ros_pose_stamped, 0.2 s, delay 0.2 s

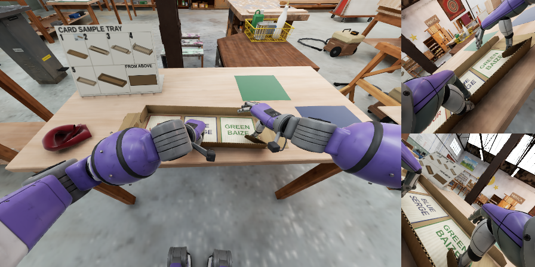R 528 -161 893, 38 18 -91, 82 38 42, 95, tips 15 -5 124, 21 104 125, 4 105 125, -12 105 122. L 444 23 871, 11 -3 -99, -97 23 -12, 0, tips 16 -40 124, 21 -53 126, 4 -51 125, -11 -46 119. Base. Camera 171 3 1272, 62 3 -78, 4 -100 0
right_pose: {position: {x: 0.5283, y: -0.1606, z: 0.8926}, orientation: {x: 0.525, y: 0.823, z: 0.181, w: 0.117}}
right_gripper: {position: 0.0946}
right_thumb: {thumb_x: 0.0150, thumb_y: -0.0051, thumb_z: 0.1238}
right_index: {index_x: 0.0213, index_y: 0.1042, index_z: 0.1247}
right_middle: {middle_x: 0.0036, middle_y: 0.1048, middle_z: 0.1248}
right_ring: {ring_x: -0.0124, ring_y: 0.1051, ring_z: 0.1218}
left_pose: {position: {x: 0.4444, y: 0.0229, z: 0.8707}, orientation: {x: -0.617, y: 0.785, z: -0.046, w: 0.035}}
left_gripper: {position: 0.0000}
left_thumb: {thumb_x: 0.0157, thumb_y: -0.0402, thumb_z: 0.1241}
left_index: {index_x: 0.0206, index_y: -0.0532, index_z: 0.1255}
left_middle: {middle_x: 0.0037, middle_y: -0.0512, middle_z: 0.1248}
left_ring: {ring_x: -0.0112, ring_y: -0.0463, ring_z: 0.1194}
base: {forward: 0.0000, left: 0.0000, turn_left: 0.000}

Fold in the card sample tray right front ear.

right_pose: {position: {x: 0.5169, y: -0.1521, z: 0.8926}, orientation: {x: 0.525, y: 0.824, z: 0.181, w: 0.116}}
right_gripper: {position: 0.0954}
right_thumb: {thumb_x: 0.0171, thumb_y: -0.0060, thumb_z: 0.1238}
right_index: {index_x: 0.0213, index_y: 0.1041, index_z: 0.1247}
right_middle: {middle_x: 0.0035, middle_y: 0.1051, middle_z: 0.1249}
left_pose: {position: {x: 0.4442, y: 0.0230, z: 0.8648}, orientation: {x: -0.617, y: 0.785, z: -0.042, w: 0.033}}
left_thumb: {thumb_x: 0.0122, thumb_y: -0.0693, thumb_z: 0.1092}
left_index: {index_x: 0.0191, index_y: -0.0323, index_z: 0.1156}
left_middle: {middle_x: 0.0038, middle_y: -0.0498, middle_z: 0.1243}
left_ring: {ring_x: -0.0113, ring_y: -0.0436, ring_z: 0.1186}
base: {forward: -0.0001, left: 0.0001, turn_left: 0.000}
